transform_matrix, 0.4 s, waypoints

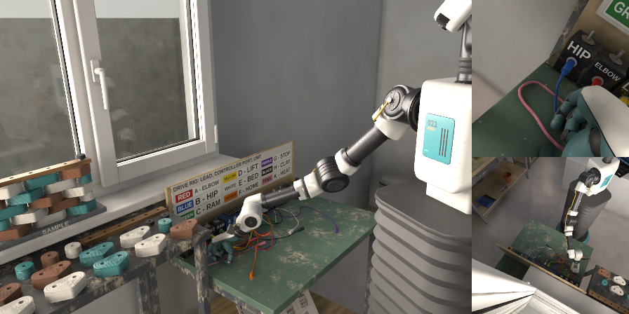R 506 -487 -4, 16 13 -98, 66 -75 0, 11, tips 18 28 106, 17 66 108, 6 43 74, -10 40 66, -22 39 59. Base. Camera 783 697 783, -27 -91 -30, -95 30 -4
matrix: 0.733 0.662 0.155 0.506 0.649 -0.750 0.131 -0.487 0.203 0.004 -0.979 -0.004; gripper: 0.011; thumb: 0.018 0.028 0.106; index: 0.017 0.066 0.108; middle: 0.006 0.043 0.074; ring: -0.010 0.040 0.066; little: -0.022 0.039 0.059
base: 0.000 0.000 0.000

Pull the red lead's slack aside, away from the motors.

matrix: 0.735 0.661 0.152 0.505 0.647 -0.750 0.133 -0.487 0.202 0.001 -0.979 -0.007; gripper: 0.004; thumb: 0.018 0.033 0.106; index: 0.019 0.061 0.108; ring: -0.011 0.040 0.066
base: 0.000 0.000 0.001
